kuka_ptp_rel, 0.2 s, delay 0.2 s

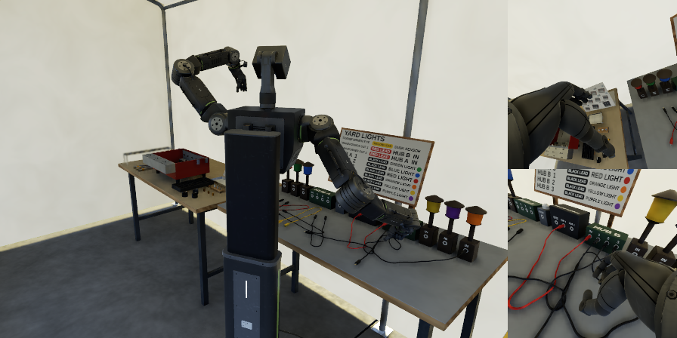R joints -55 28 42 93 107 -48 -40, 176 -487 898, 16 48 -87, 95 -32 -1, 15, tips 14 20 91, 14 59 92, 5 37 62, -8 34 55, -18 33 50. L joints -8 131 35 97 117 -70 29, 479 305 1465, 0 0 -100, -100 0 0, 81, tips 13 10 103, 18 -89 104, 3 -90 105, -11 -90 102, -24 -88 86. Torso joints 889. Base. Camera -1211 -461 1570, 89 36 -28, 38 -92 0

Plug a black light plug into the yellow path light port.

R: PTP_REL {A1 0.31, A2 1.71, A3 -0.35, A4 -1.59, A5 0.68, A6 -4.83, A7 -4.75}
R: GRIP(15.5)
